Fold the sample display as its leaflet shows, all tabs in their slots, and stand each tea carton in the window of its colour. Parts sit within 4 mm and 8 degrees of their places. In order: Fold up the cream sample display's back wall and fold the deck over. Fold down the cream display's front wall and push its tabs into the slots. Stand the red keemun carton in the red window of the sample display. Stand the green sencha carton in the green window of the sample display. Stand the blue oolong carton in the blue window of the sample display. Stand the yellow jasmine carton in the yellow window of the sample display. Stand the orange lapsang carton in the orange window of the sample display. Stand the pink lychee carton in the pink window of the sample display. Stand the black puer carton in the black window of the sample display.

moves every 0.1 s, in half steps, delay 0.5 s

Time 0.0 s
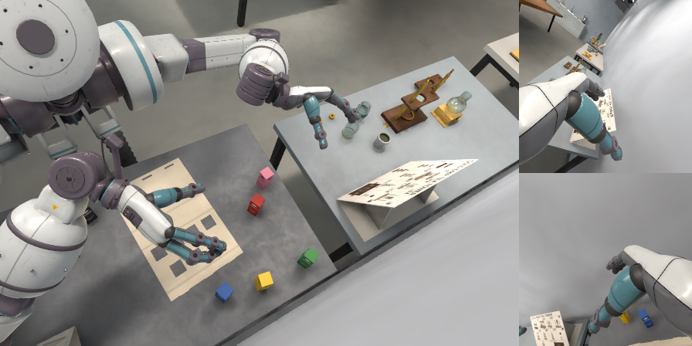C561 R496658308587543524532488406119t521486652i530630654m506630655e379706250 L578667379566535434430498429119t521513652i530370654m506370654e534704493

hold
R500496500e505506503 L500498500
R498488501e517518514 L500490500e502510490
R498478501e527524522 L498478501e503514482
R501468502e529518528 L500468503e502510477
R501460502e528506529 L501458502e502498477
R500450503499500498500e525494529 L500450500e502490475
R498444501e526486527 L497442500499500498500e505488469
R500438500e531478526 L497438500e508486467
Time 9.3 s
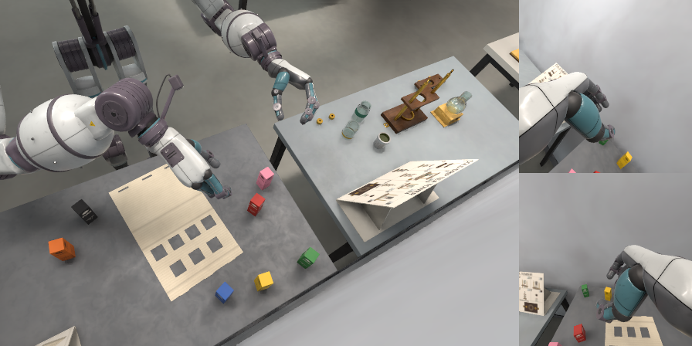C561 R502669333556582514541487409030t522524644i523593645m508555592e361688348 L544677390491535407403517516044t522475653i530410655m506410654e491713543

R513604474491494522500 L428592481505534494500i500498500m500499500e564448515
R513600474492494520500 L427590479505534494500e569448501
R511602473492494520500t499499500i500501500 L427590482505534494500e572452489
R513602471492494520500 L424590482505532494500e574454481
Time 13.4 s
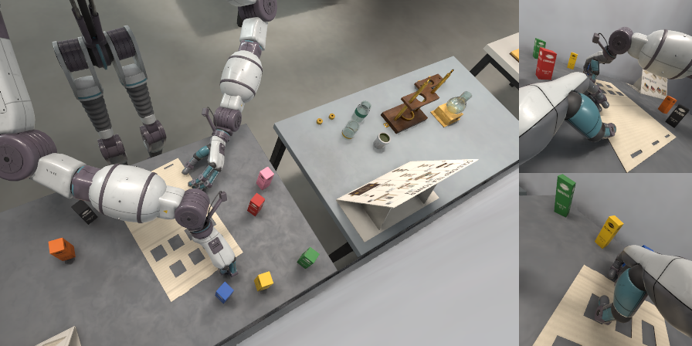C561 R506760310500600500559500419028t524525634i525590635m508555593e378693356 L476755380430549449454523586040t525472653i530411655m506411654e526692530

R492438509471500479500t500505499m500500496 Lt486504499
R491426513468498476500t500506497i501492498m500500496
R487430518466500475500m500500496 Lt485504499
R485430522466500475500m500500496e441524511
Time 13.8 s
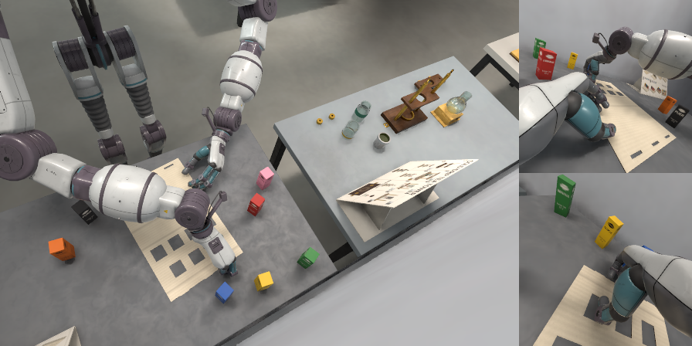C561 R506760309500600499559499419027t524524635i525589635m509555592e378693356 L476755379429549449454523586040t524472653i530411655m506411655e526692530

R483432525466500475500m500500496e443526516 Lt485505499
R479432529466500475500m500500496e446526518 Lm500501499
R478434534466500475500e447530525 Lt484505499
R474438538466500475500m500501497e449528529
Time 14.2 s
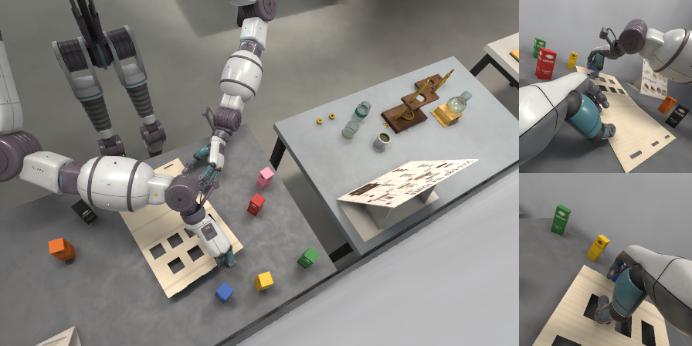C561 R505747311514597480557475422027t524525635i525589635m509554586e369695356 L476755379429549449454523586040t523472653i530411655m505412655e527691530

R471442541466500475500e449528532
R468444544466500475500e451528534 Lt483506499
R465448547465500473500e453528533 Lm500499501
R463454550465500473500t501505499i501495499m500501499e455526535
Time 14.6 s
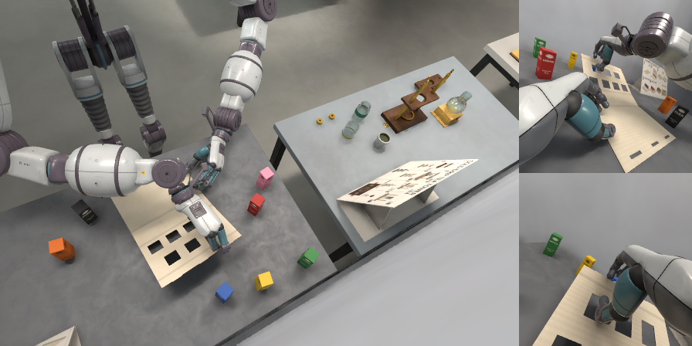C561 R501731316532584456549445432027t524525634i525589636m509554581e355702360 L476755379429549449454523586040t523472653i530411655m505412654e527691530

R464462548468500476500t500504500i500497500e459522533 Lt483506499
R477476531479500484500t500499501i500500502m500499514e477514522 Lt482507499
R492492512t500501501i500498502e492506509
Rt500503501i500497501e501502501
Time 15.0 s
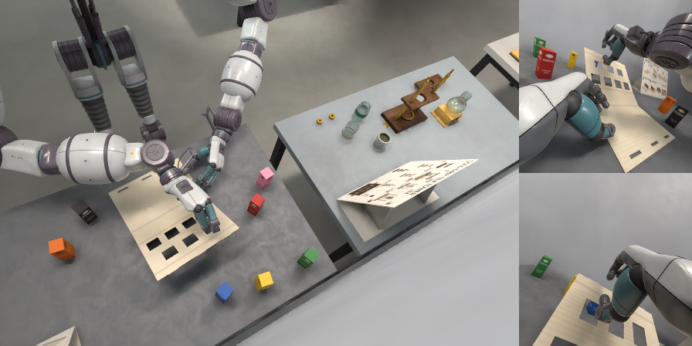C561 R497720323543568440540426446020t524529633i526583634m509555579e347706365 L476755379429549449454522586039t523472653i530411655m505412654e527691530

Rt500504500i501495500 Lt482508498
Rt500505500i501495500
Rt500504500i501495500 L501500499500500500500
Ri500495500
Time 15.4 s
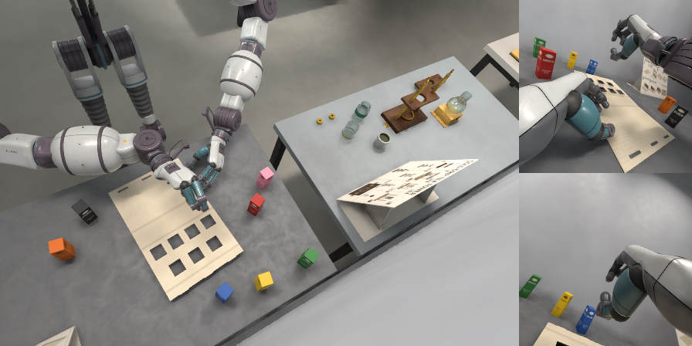C561 R491712330551549430529413460016t524531633i526581635m509554586e339710371 L476755380429549449454522586039t522471653i530411655m505411655e527691530

Rt499503500i500495500 L503504500
Rt499504500i500495500 Lt488506499
Rt500504500i501495500 Lt489505499
Rt500505500i500495500 Lt490505500
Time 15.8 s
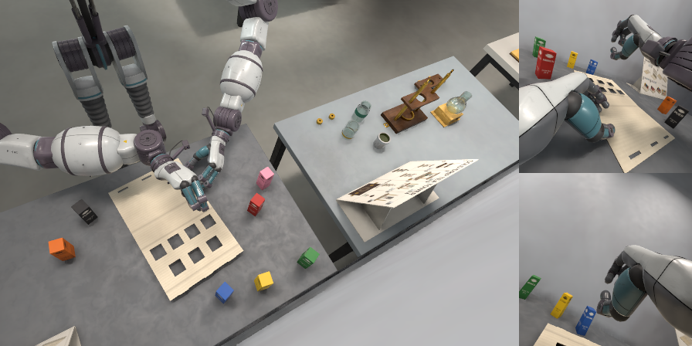C561 R491713330551549430529413460008t524536633i527575635m509554593e339710371 L476755379429549449454522586040t522472653i530411655m505411655e527691530

Rt500505500i500497500 Lt491505500
Rt500505500 L503514503t492505500
Rt500505500 L501520501
Rt500505500 L501524501t492505500
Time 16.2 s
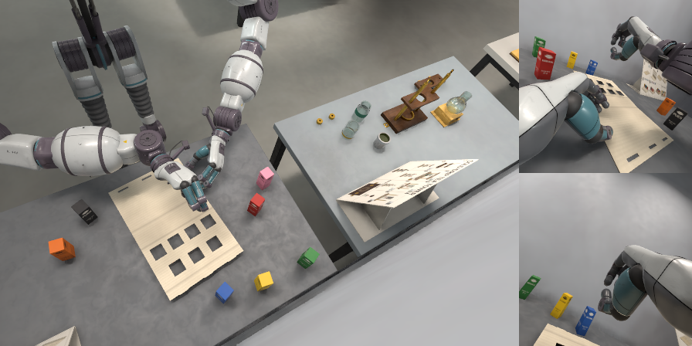C561 R491713330551549430529413460001t524540634i527569635m509554593e339710371 L476753379428548449454521586042t517474653i530411655m505411655e527691530

Rt500500499 Lt492505500
Rt501502498i501497498m500500499
Rm500500496 Lt489506499
Rt501504498i501496498
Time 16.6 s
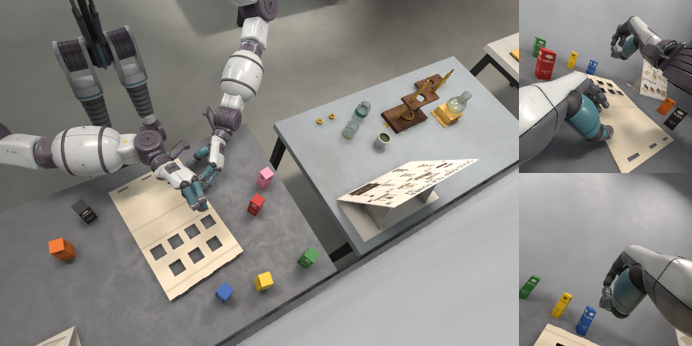C561 R491713330551549430529413460000t524547634i528566636m509554593e339710371 L476754379428548449454521586041t519473653i530411655m505411655e527691530

R501502499501500501500t500502499i500498499 Lt489507499
R507514490509500505500t500496502i499505502
R513526482518500513500t498483507i496520507m500500502 Lt488507500
R517534475524500519500t498474508i495528508m500500503 Lm501500499
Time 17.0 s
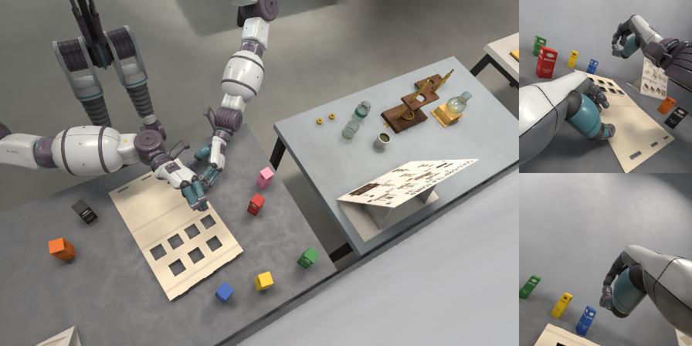C561 R491713331551549430529413460000t524548633i528565635m509554592e340710371 L477755380428548450454521586040t522472654i530411655m505411655e528690529

R519534474525500520500i496526505
R519536474525500517500t499486503m500500502e523484478
R519536476525500517500t500494501
R517536478525500520500i500501500m500500501 Lm499500501
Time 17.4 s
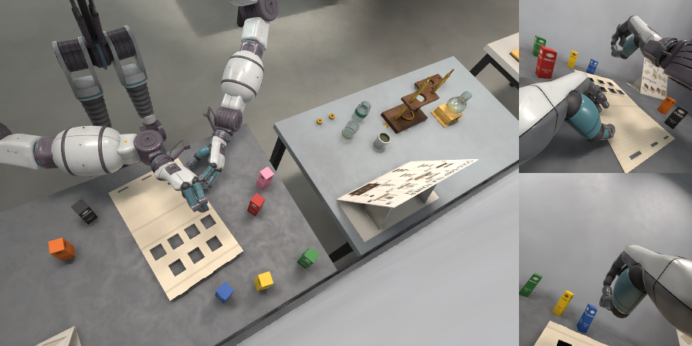C561 R492714330550553432531415457000t524546634i527568636m509554589e340710371 L476755379428548450454521586041t522473653i530411655m506411655e528691529

R517536475525500520500 Lt487507500
R517536475526500519500
R519536474526500519500
R520536475526500519500e535474473 Lt487507499
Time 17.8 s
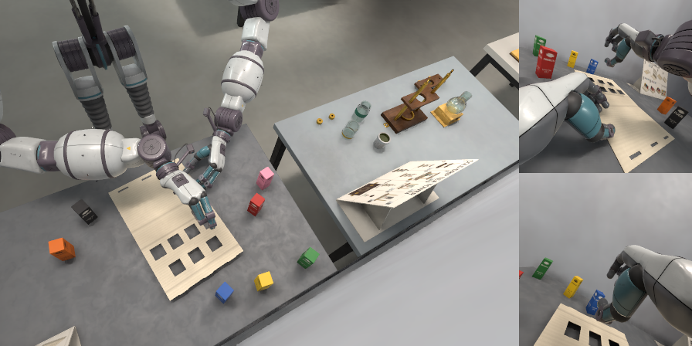C561 R495722325543569442541428444035t522521642i523597643m509554592e344708368 L477755379428548450454521586040t522472653i530411655m506411654e528690529

R519536474524500519500e537472471
R519536474524500519500
R519538474525500520500
R519536474526500519500 Lt487507500
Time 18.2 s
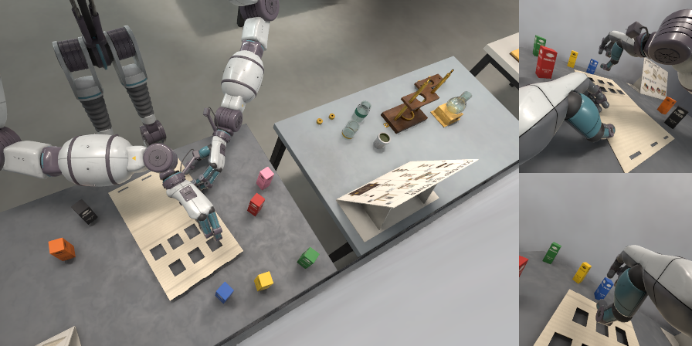C561 R498730321533583455549444433036t522519642i523597643m509554593e350705364 L477755379428548450454521586040t522472653i530411655m506411655e528690529

R519538474525500517500
R519538474525500517500 Lt487508500
R520538472524500519500
R520538472524500519500
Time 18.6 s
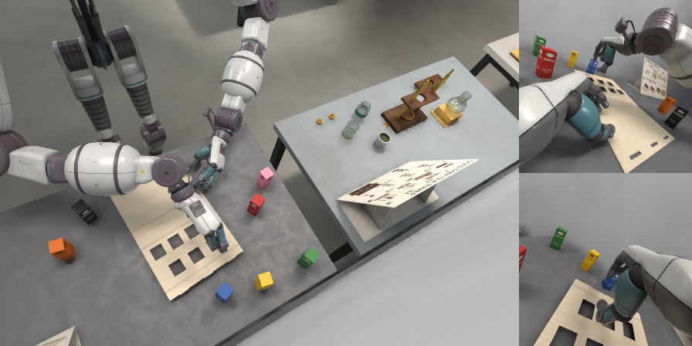C561 R501738317522593470555463425036t522519642i523597643m509554593e357700359 L476755379428548450454521586041t522473653i530411655m506411655e528690529

R519538474524500519500e556470489
R512526484516500512500
R505510491507500504500
hold
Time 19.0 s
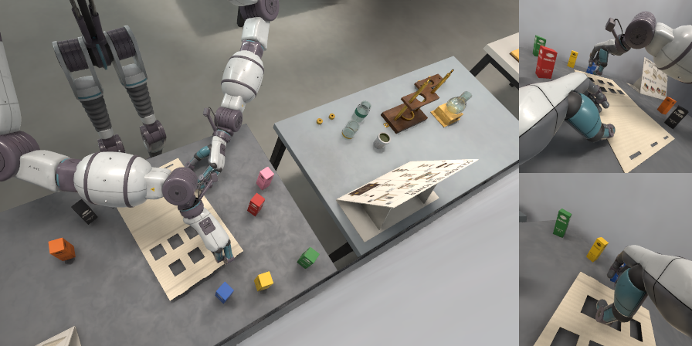C561 R504747312508599489558486420036t522519642i523597643m509554593e370695355 L477755379428548450454521586041t522473653i530411655m506411655e528690529

Lt487508499
hold
R501510499
R500530497 Lt488508500
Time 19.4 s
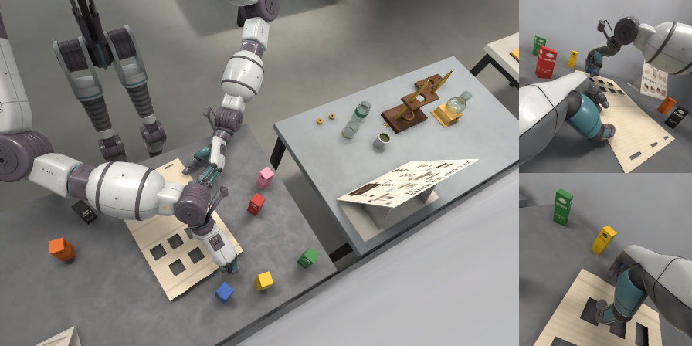C561 R507752310500600500559500419036t522519642i523597643m509554593e378691354 L477755379428548450454521586041t522473653i530411655m506411655e528690529

R499544499
R499540499
R501524499 Lm500500499
R499514499
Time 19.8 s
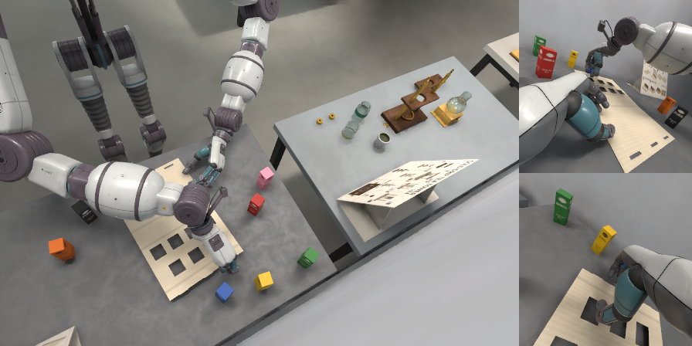C561 R506752309500600500559500419036t522519642i523597643m509554593e377691354 L477755379428548450454521586041t522473653i530411655m506411655e528690529

R499514499t501500500 Lt488507500
hold
Rt501500501 Lt488508500m500500501
Rt501502498i500499498
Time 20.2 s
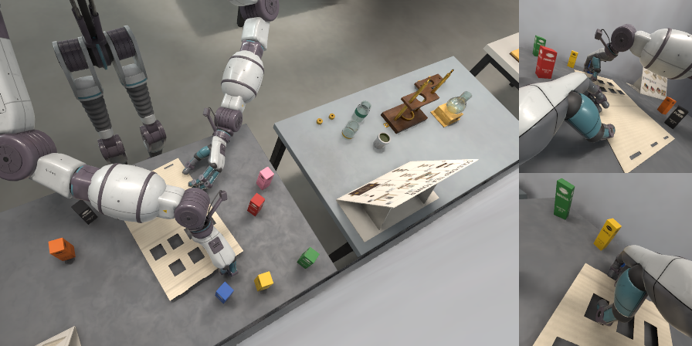C561 R506758309500600500559500419037t522519641i523597643m509554593e378693356 L477755379428548450454521586041t522473653i530411655m506411655e528690529

R499516499t502505492i501495492
R500518497i502495493
R501512499t501504496i501495496 Lt489509500m500499500
Rt500498503i501495499
Ri501495500
Ri501495500
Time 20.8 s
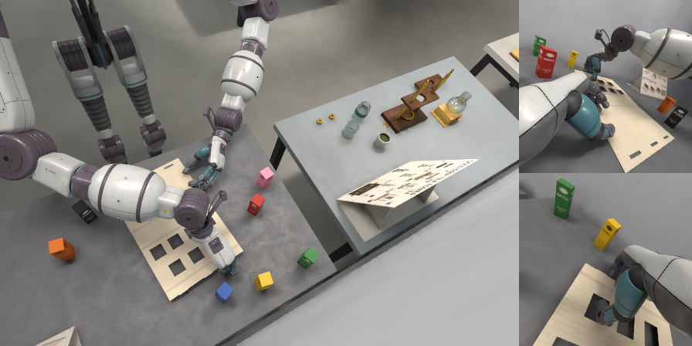C561 R506758309500600500559500419036t522519641i523597642m509554593e378693356 L476755380428548450454521586040t522472653i530411655m506412655e528690529

R500504500i501495500 Lt489509499
R500500500497500497500t501503498i500499499
R497478503487500491500t501506498i500498499m500500497
R495452506476500481500t501508497i500497498m500499496e452512497
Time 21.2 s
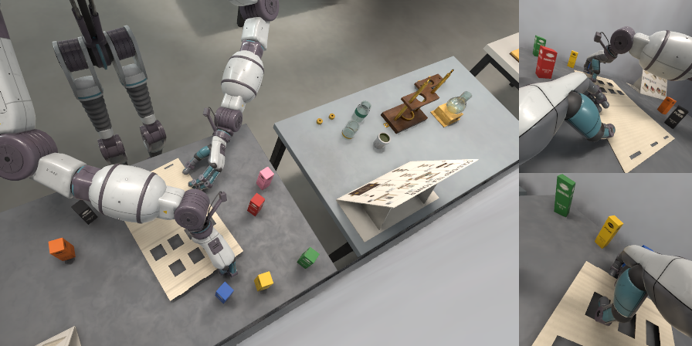C561 R506760309500600500559500419029t524523635i525590635m509554593e378694356 L477755379428548450454521586040t522472653i530411655m506411655e528690529

R491432510468500476500m500500496e439516499 Lt495503501i500502500m500501500
R489428515466500475500t501506497i501496499m500500496e438520506 Lt498497500i500504499m500502499
R487430518466500475500m500500496e440526513 Lt499493499i500506499m500503499
R484430521465500473500m500500496e441526517 Lt499493499i500504499
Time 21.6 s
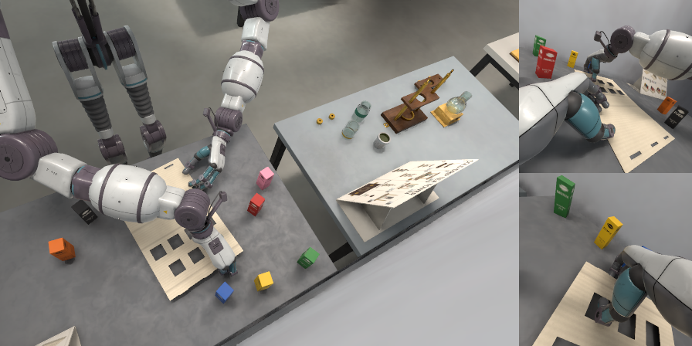C561 R506759309501600499559499419028t524522636i526586635m509554593e377694356 L477755379428548450454521586041t522473653i530411655m506411654e528691529

R481434526465500473500m500500496e443528521 Lt498496500i500501500
R479436529465502473500m500500496e447528525 Lt498500500i500498500m499503500
R476438532465502473500m500500496e449530529 Lt498502500m499502500
R473440535463500472500e449532532 Lt498503500i500497500
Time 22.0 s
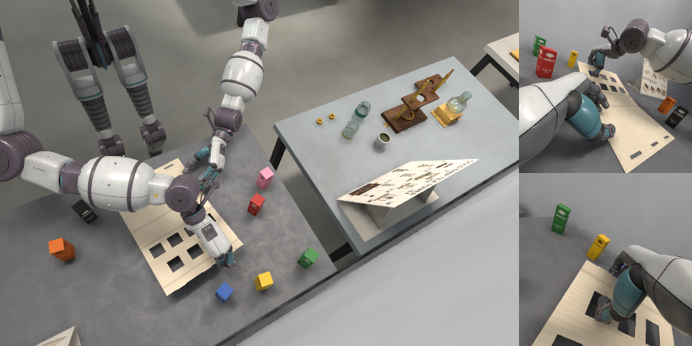C561 R505746311515596479557474422023t524525635i526583634m509554587e365698357 L476755379428548450454522586039t524472653i530414654m506410654e527691529

R469442540463500472500m500501498e449532535 Lt498504501
R467446543465500473500m500501498e451530536 Li500498501m499502500
R464448548466500472500e454528536 Lt498505501
R463452550465502473500e456526536
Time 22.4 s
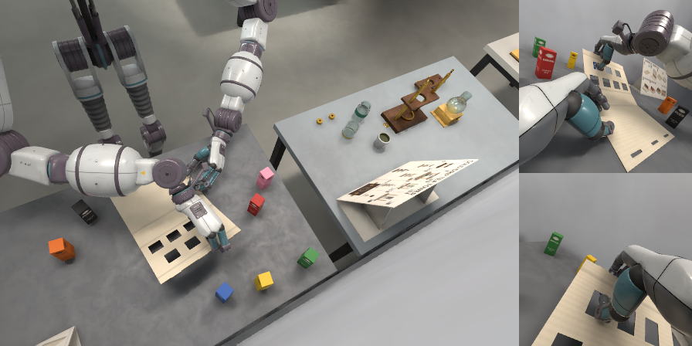C561 R502732316531585457550447431021t525527635i526582634m509554582e354703361 L476755379429548449454523586032t523466652i530416654m506410654e527692530

R460456553463502472500e458522535 Lm499501500
R460462553465500473500e463518532
R472474537476500481500e474512520
Li500499500
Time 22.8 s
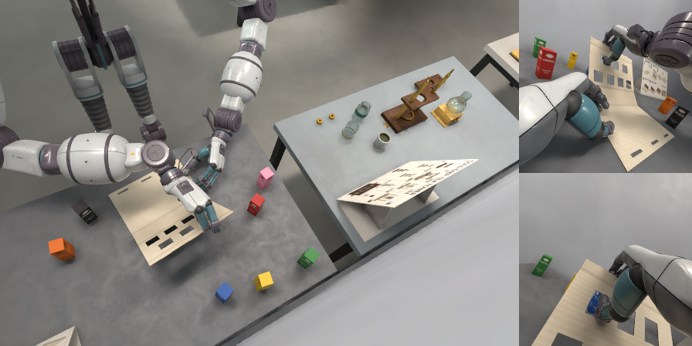C561 R496719323544566439539425447022t525527635i526582634m509555579e344709368 L477755379429548449454523586034t523466652i530413654m506410654e527692530

Lt498505501
hold
hold
hold
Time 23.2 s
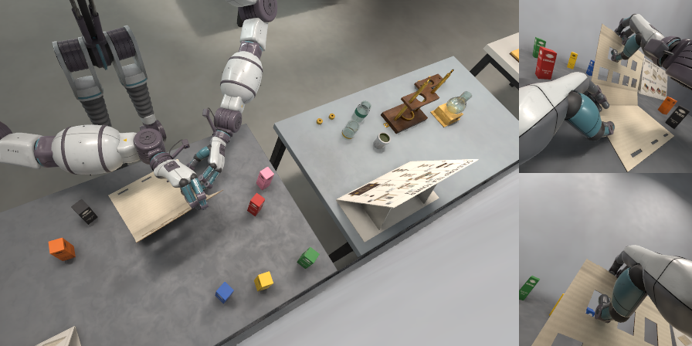C561 R489711333552545428527411464022t525527635i526582634m509556579e338712373 L477755379429548449454523586035t523467652i530413655m506410654e527692530

Rt500502500i499501502
Rt501497507i497510512m500500502
Rt499486516i496528520m500499506
Rt497470516i496538515m500500507
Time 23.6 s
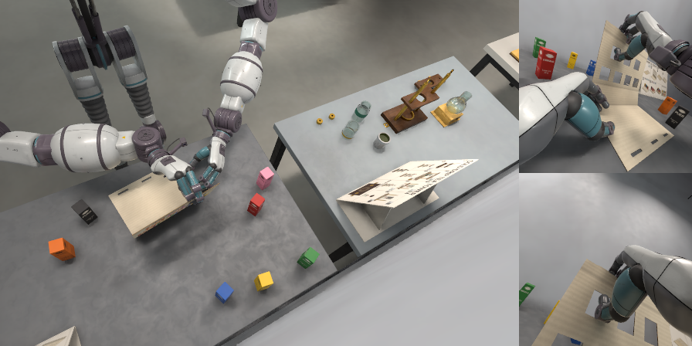C561 R488710335553540426524409467022t525527635i526582634m509555579e337712374 L477755379429548449454523586036t524468653i530412655m506410654e527692530

Rt498470510i499530506m500500507
Rt499477502m500500508
Rt499489498i501505499
Rt499494499i500504499m500500504
Rt499497499
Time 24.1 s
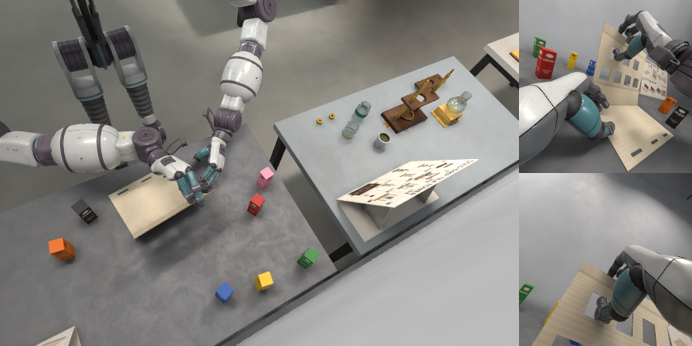C561 R488709334554540425523408468042t525517648i522604652m509555583e337712374 L476755379429548449454523586036t524468653i530412655m506410654e527692530

R500500500
R501502499t500504501i500499500
R511510491512500508500t500507502i500496502
R523520480522500517500t500509502i500493502
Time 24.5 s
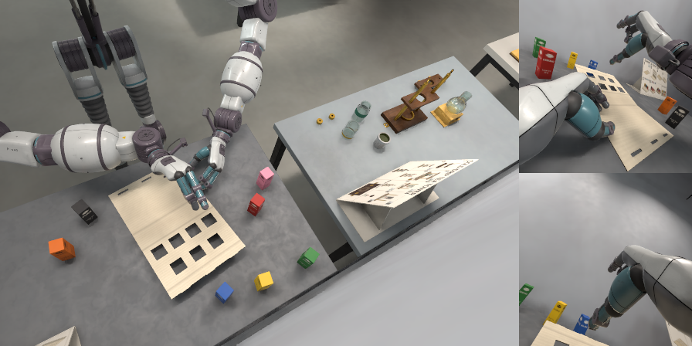C561 R488709334554540425523408468082t522488652i522626654m509555592e337712374 L476755379429548449454523586036t524468653i530412655m506410654e527692530

R530522473531498523500t500511501i500490501e527488482
R530526473534498525500t499510500i499490500e531482474
R531526474534498525500i500491499e537478468
R530528476535500527500t500502498i500492499e542478468
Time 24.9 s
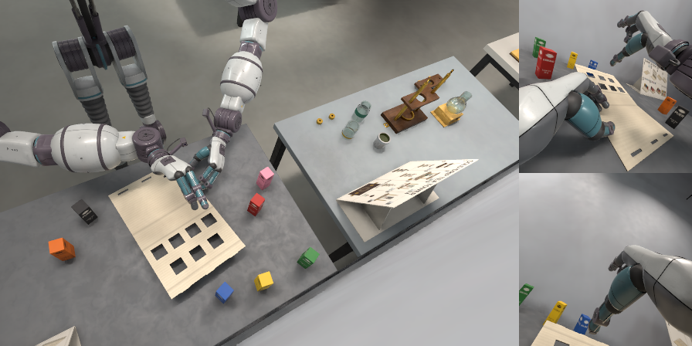C561 R488709334554540425523408468085t522487652i522629653m509555593e337712374 L476755379429548449454523586036t524468653i530412655m506410654e527692530

R530528473535500527500t500501498i500491500e545476465
R533526473534498525500t500505499e549472464
R533528473532498527500t500509500i500494500e552470466
R531526472534498525500t500510500i500495500e555466466
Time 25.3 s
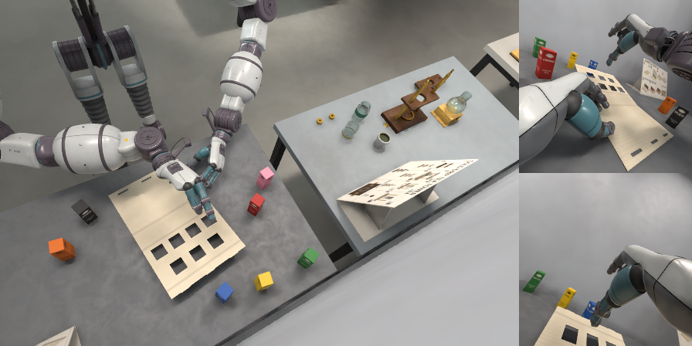C561 R493715330547559435535419452066t522499655i522616655m509555593e342711371 L476755379429548449454523586036t524468653i530412655m506410654e527692530

R531526472534500525500t500505500i500496500e559464467
R531530472534500525500t500504500
R533530470534500525500t500505500i500493500m500500499
R533530470534498525500t499500500i500499500m500499500
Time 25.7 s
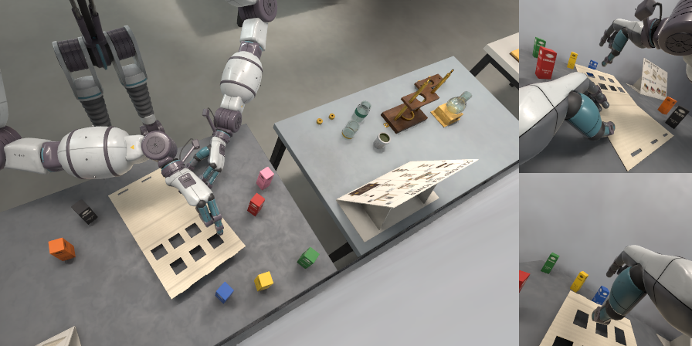C561 R498721326536580451547440436056t521504653i521606654m509555593e351706365 L476755379429548449454523586036t524468653i530412655m506410654e527692530

R534530471534498525500t500501500i500501500
R533532470534500525500m500500501
R533536470532500524500
R530544473529500524500
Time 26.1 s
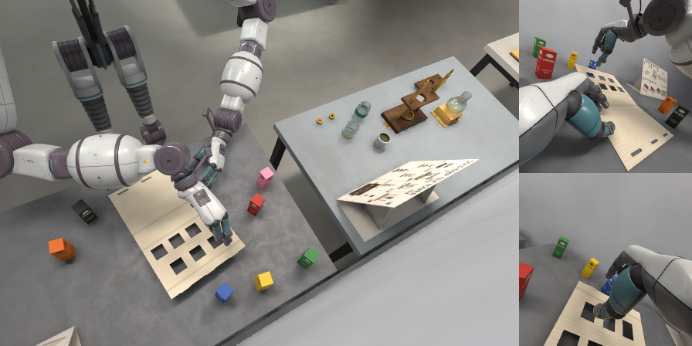C561 R504728321521594471556465425045t521513653i522601654m509555593e362700358 L476755379429548449454523586036t524468653i530412655m506410654e527692530

R516550488524500519500
R499548504518500513500
R480520522515500511500e501498499
R470476533515500511500
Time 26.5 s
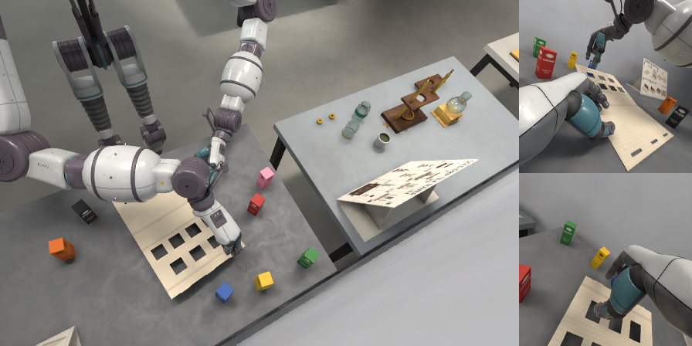C561 R510735316502600498560497420042t521515653i521600655m509554593e381691355 L476755379429548449454523586036t524468653i530412655m506410654e527692530

R469430534513500509500
R469410537510500509500
R465398539
R461398540e472482474
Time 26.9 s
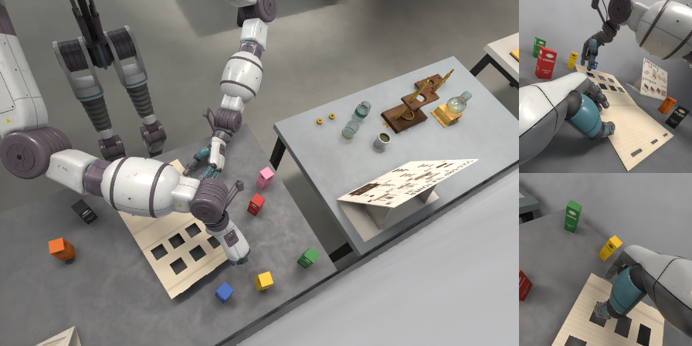C561 R512744315490599513559516421042t521515653i521600655m509554593e389688356 L476755379429548449454523586036t524468653i530412655m506410654e527692530

R454402545
R449408553
R444418562
R438426565
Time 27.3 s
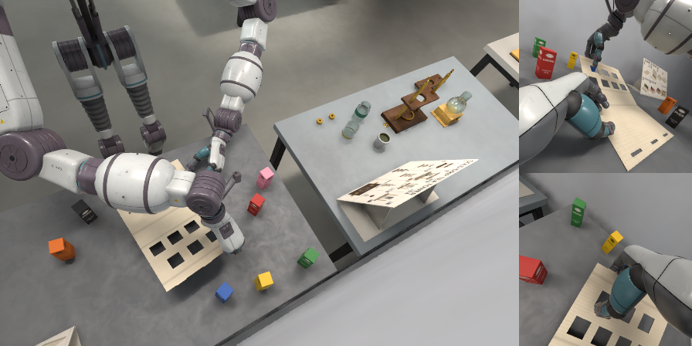C561 R506734322485597521558526423042t521515653i521601654m509554593e386686353 L476755379429548449454523586036t524468653i530412655m506410654e527692530

R433436571
R430446577e461502492
R428458583503500503500e452482475
R425466583e441452455
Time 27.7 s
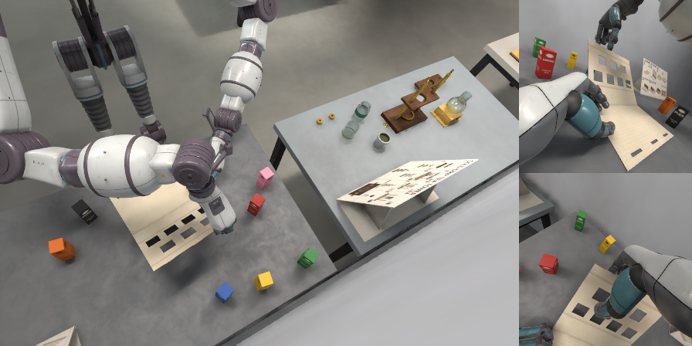C561 R496712333484596521558526423042t521515653i521601655m509554593e378684349 L476755379429548449454523586037t524468653i530412655m506410654e527692530

R422480586e435436447
R422492586e437428448
R424510587e443434456
R426526587e450450468
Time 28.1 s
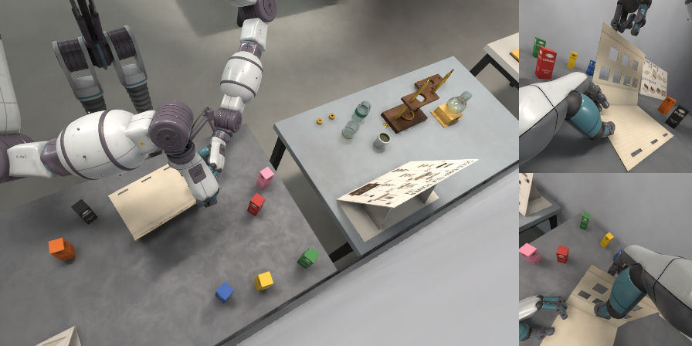C561 R485701346484596521558526423042t521515653i521601655m509554593e372686348 L476755379429548449454523586036t524468653i530412655m506410654e527692530

R433550583506500503500e455474484
R441568574507500504500e460506502
R461584549509500505500
R480592525510500507500
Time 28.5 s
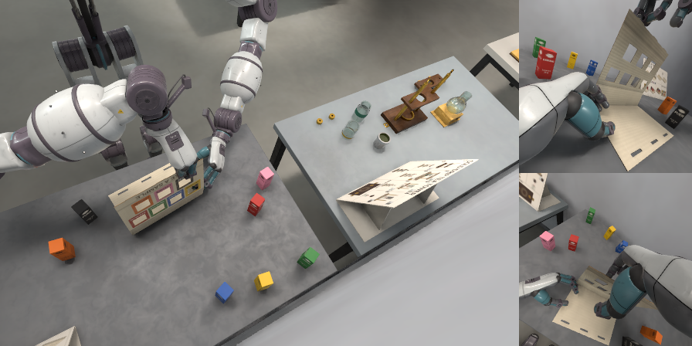C561 R471697363484597521558526423042t521515653i521601655m509554593e360675339 L476755379429548449454523586037t524468653i530412655m506410654e527692530

R501588499507500507500
R513578482506500505500
R512568487e491518510
R501564499e486518512
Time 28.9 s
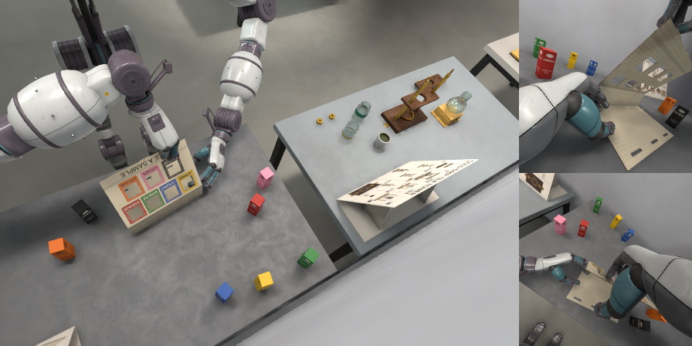C561 R457705379483596522558528423042t521515653i521601655m509554593e351669335 L476755379429548449454523586037t524468653i530412655m506410654e526692530

R488562516501500499500e481522515
R480568525504500501500
R480578525509500505500i500501500
R485584519512500508500
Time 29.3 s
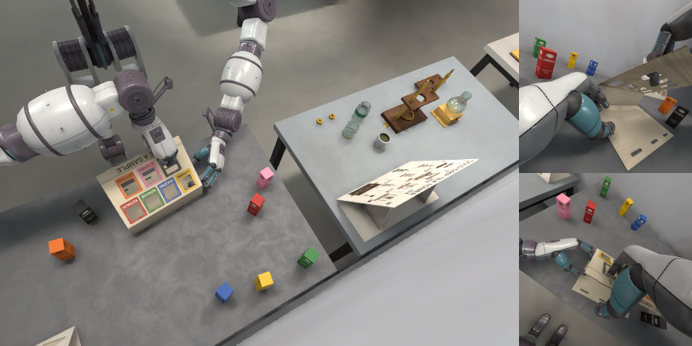C561 R456722381479594527557534425042t521515653i522600655m509554593e347676339 L476755379429548449454523586037t524468653i530412655m506410654e526692530

R491562510509500508500
hold
Ri500501500
hold
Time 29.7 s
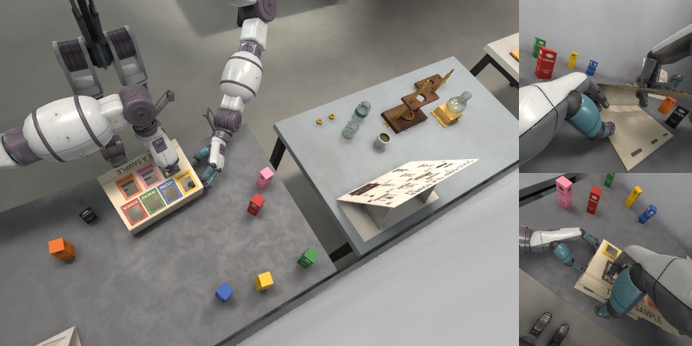C561 R454736384478593529556537426041t521515653i522600655m509555593e344682344 L476755379429548449454523586037t524468653i530412655m506410654e527692530

hold
R503504497t500503500i500497500
R505506494t500507500i500493500
R507506493t500510500i500490500
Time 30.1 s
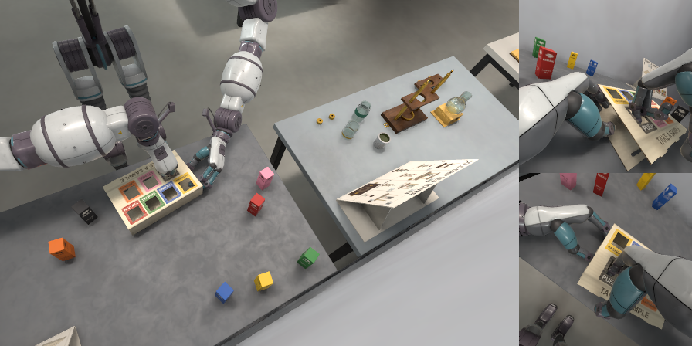C561 R452746386474590534555543428042t522515653i522600655m509555593e343685346 L476755379429548449454523586037t524468653i530412655m506410654e527692530

R507504493t500511500i501489500
R507506493t500510500i501489500
R508506491t500509500i501490500
R505506491t500507500i500495500
